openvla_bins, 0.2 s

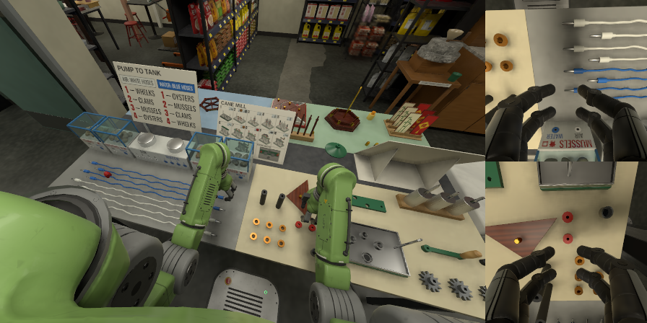R 257 201 676, 0 60 80, -24 77 -59, 30, tips 18 -23 147, 18 23 147, -18 23 146, -18 -23 146. L -85 135 726, 0 61 79, -96 -23 17, 30, tips 19 23 147, 18 -23 147, -18 -23 146, -18 23 146. Base. Camera 1659, 0 -61 -79

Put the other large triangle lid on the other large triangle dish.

128 128 128 128 128 128 60 128 128 128 128 128 128 128 128 128 128 128 128 128 128 128 128 128 128 61 128 128 128 128 128 128 128 128 128 128 128 128 128 128 128
